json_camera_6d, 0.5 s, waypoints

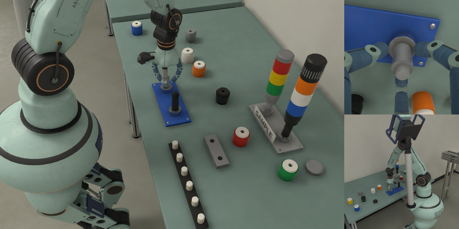R -21 -124 1141, -1 69 73, 12 -72 68, 38, tips 0 -27 146, 23 13 146, -23 13 147. Base. Camera 804, 1 -69 -73
{"arm": {"position": [-0.021, -0.124, 1.141], "rotation": [-0.993, -0.091, 0.071, 0.115, -0.720, 0.685], "gripper": 0.038, "thumb": [0.000, -0.027, 0.146], "index": [0.023, 0.013, 0.146], "middle": [-0.023, 0.013, 0.147]}, "base": [0.000, 0.000, 0.000]}

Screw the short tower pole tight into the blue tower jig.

{"arm": {"position": [-0.021, -0.125, 1.140], "rotation": [-0.475, 0.636, -0.608, -0.880, -0.351, 0.320], "gripper": 0.038, "thumb": [0.000, -0.028, 0.146], "index": [0.024, 0.014, 0.146], "middle": [-0.023, 0.013, 0.146]}, "base": [0.000, 0.000, 0.000]}
